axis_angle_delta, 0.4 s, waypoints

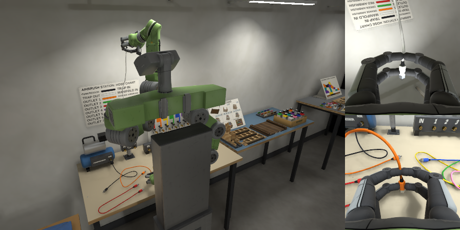R 319 -18 58, 89 -4 -46, -2 -100 6, 0, tips 19 -6 130, 18 4 129, -18 11 129, -18 -13 130. L 496 17 886, 86 34 -38, -21 92 34, 0, tips 18 8 131, 18 -6 131, -18 -11 129, -18 11 129. Base. Camera -754 381 982, 81 -43 -39, -48 -88 -3

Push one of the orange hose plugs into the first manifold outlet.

right position: 2.0 -2.1 1.9; rotation: 0.17 0.56 -0.81 34.2; gripper: 0.0; thumb: 0.0 1.6 -1.3; index: 0.0 -2.5 -1.9; middle: 0.0 -2.5 -1.8; ring: 0.0 2.6 -1.9
left position: 0.0 0.1 0.0; rotation: -0.98 -0.20 0.06 0.1; thumb: 0.1 -1.8 -1.5; index: 0.0 2.7 -2.3; middle: 0.0 2.5 -1.7; ring: 0.0 -2.5 -1.7
base: 0.0 0.0 0.0
